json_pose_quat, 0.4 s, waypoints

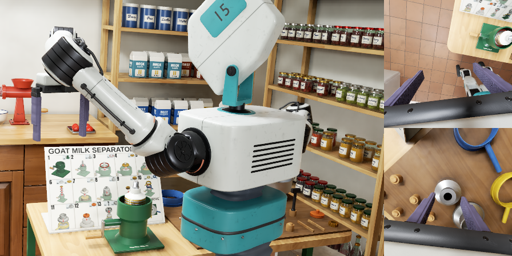R 478 -392 910, 0 0 -100, 44 -90 0, 66. L 426 310 1208, 0 0 -100, 0 -100 0, 128. Base. Camera -799 1010 1530, 70 -69 -20, -69 -72 8
{"right": {"position": [0.478, -0.392, 0.910], "rotation": [0.002, -0.974, -0.225, 0.001], "gripper": 0.066}, "left": {"position": [0.426, 0.310, 1.208], "rotation": [0.000, -1.000, 0.000, 0.000], "gripper": 0.128}, "base": [0.000, 0.000, 0.000]}

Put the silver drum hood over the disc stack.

{"right": {"position": [0.478, -0.391, 0.885], "rotation": [0.002, -0.975, -0.224, 0.002]}, "left": {"position": [0.426, 0.310, 1.207]}}
